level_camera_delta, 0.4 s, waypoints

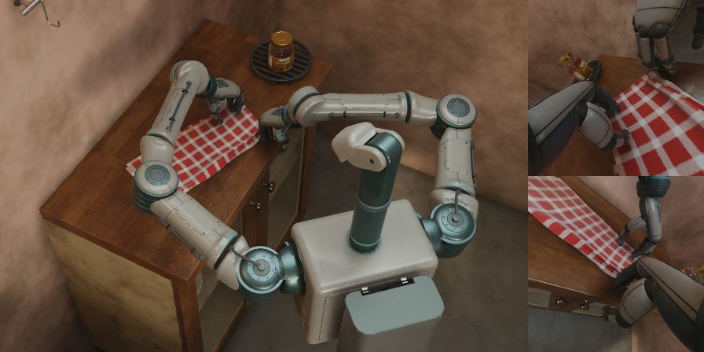R 44 1436 1220, 5 100 -5, -69 7 72, 40, tips 15 20 122, 21 75 123, 4 76 123, -12 76 119, -27 77 107. L -73 1441 1325, -1 100 0, -76 -1 -65, 40, tips 15 -20 122, 21 -75 123, 4 -76 123, -13 -75 119, -28 -77 107. Camera 2358, 1 79 61, 100 -1 0

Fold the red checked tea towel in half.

R502470496501476501499t500500500i500500500m500500500r500500500l500500500 L496477502500499499501t499500500i500500500m500500500r500500500l500500500
